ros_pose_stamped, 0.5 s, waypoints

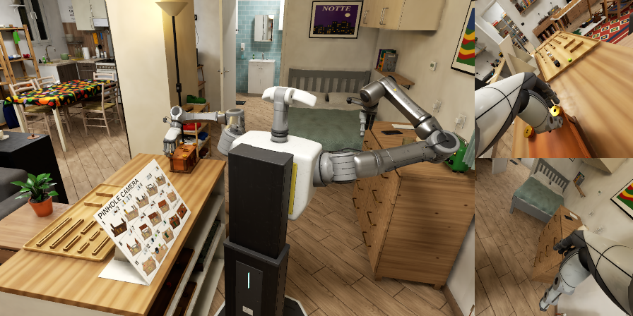R 546 -237 327, 0 0 -100, 100 0 0, 104, tips 9 -10 133, 25 112 135, 7 113 135, -11 113 131. L 220 713 120, -1 1 -100, 96 28 0, 27, tips 15 -29 134, 26 -72 135, 7 -73 136, -11 -43 72. Base. Camera -930 -368 808, 79 44 -42, 49 -87 0
right_pose: {position: {x: 0.5456, y: -0.2365, z: 0.3273}, orientation: {x: -0.707, y: -0.707, z: 0.001, w: 0.000}}
right_gripper: {position: 0.1037}
right_thumb: {thumb_x: 0.0088, thumb_y: -0.0100, thumb_z: 0.1331}
right_index: {index_x: 0.0249, index_y: 0.1122, index_z: 0.1349}
right_middle: {middle_x: 0.0065, middle_y: 0.1127, middle_z: 0.1353}
right_ring: {ring_x: -0.0114, ring_y: 0.1131, ring_z: 0.1313}
left_pose: {position: {x: 0.2205, y: 0.7131, z: 0.1195}, orientation: {x: -0.602, y: -0.799, z: -0.002, w: 0.005}}
left_gripper: {position: 0.0270}
left_thumb: {thumb_x: 0.0150, thumb_y: -0.0292, thumb_z: 0.1341}
left_index: {index_x: 0.0257, index_y: -0.0722, index_z: 0.1354}
left_middle: {middle_x: 0.0069, middle_y: -0.0726, middle_z: 0.1357}
left_ring: {ring_x: -0.0107, ring_y: -0.0433, ring_z: 0.0716}
base: {forward: 0.0000, left: 0.0000, turn_left: 0.000}

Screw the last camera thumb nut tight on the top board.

right_pose: {position: {x: 0.5460, y: -0.2374, z: 0.3270}, orientation: {x: -0.707, y: -0.707, z: 0.001, w: 0.001}}
left_pose: {position: {x: 0.2218, y: 0.7120, z: 0.1199}, orientation: {x: -0.608, y: -0.794, z: -0.002, w: -0.003}}
left_gripper: {position: 0.0154}
left_thumb: {thumb_x: 0.0161, thumb_y: -0.0363, thumb_z: 0.1341}
left_index: {index_x: 0.0257, index_y: -0.0672, index_z: 0.1354}
left_middle: {middle_x: 0.0069, middle_y: -0.0662, middle_z: 0.1357}
left_ring: {ring_x: -0.0106, ring_y: -0.0433, ring_z: 0.0717}
base: {forward: -0.0003, left: -0.0002, turn_left: 0.000}
